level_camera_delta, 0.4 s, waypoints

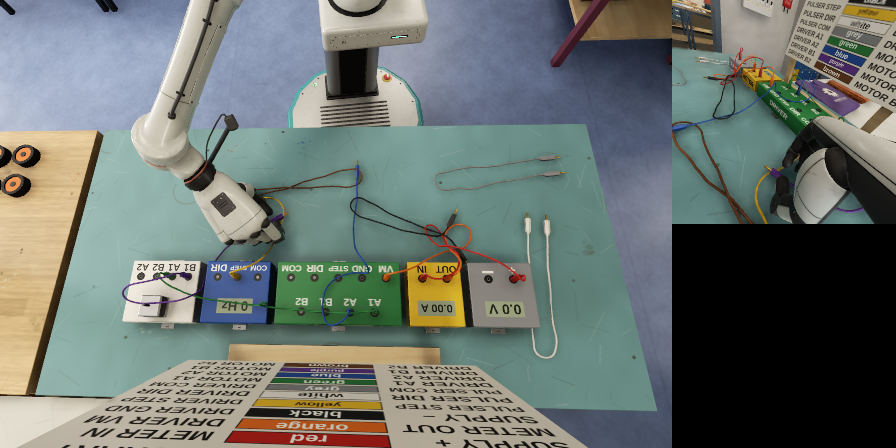R -182 760 269, 25 96 15, 52 0 -85, 5, tips 24 48 154, 25 86 157, 9 62 105, -14 57 93, -30 55 85. Base. Camera 774, -4 95 32, 100 5 0

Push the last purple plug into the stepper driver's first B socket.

R500502501500520500499t500499501i499500499m500500500r500500500l500500500 B500500500
